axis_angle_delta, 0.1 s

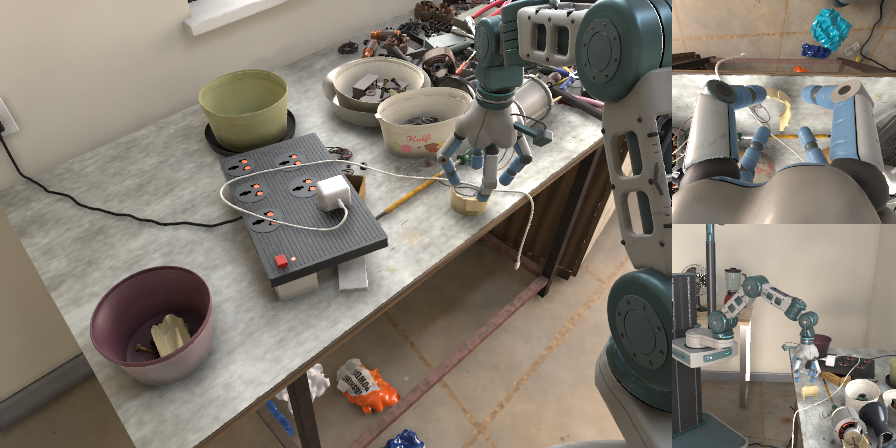R 656 163 104, 0 0 -100, -1 100 0, 68, tips 0 -44 158, 44 0 157, 0 43 157, -43 0 157. Camera -88 326 721, 70 10 -70, 9 -99 -6

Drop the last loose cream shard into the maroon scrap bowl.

position: -0.1 0.1 -0.5; rotation: -0.04 -0.04 -1.00 0.5; gripper: 6.7; thumb: 0.0 0.0 0.0; index: 0.0 0.0 0.0; middle: 0.0 0.0 0.0; ring: -0.1 0.0 0.0
